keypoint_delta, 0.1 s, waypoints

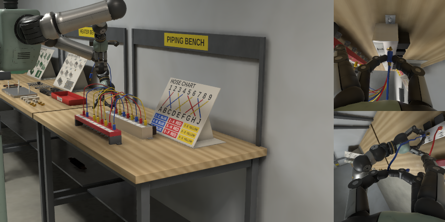R -356 246 2532, -8 74 67, 9 67 -73, 0, tips 0 -11 129, 23 77 145, 0 4 130, -23 78 145. L -310 510 2555, 28 81 -51, 88 -1 47, 6, tips 0 14 144, 23 -96 135, 0 -10 145, -23 -97 134. Base. Camera 608, 0 21 98, 100 0 0

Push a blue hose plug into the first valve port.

R501498498500500500500500500t500503498i500501500m500494496r500500500 L500496499495500497506500503t500477488i500507505m500533478r500507505 B500500500
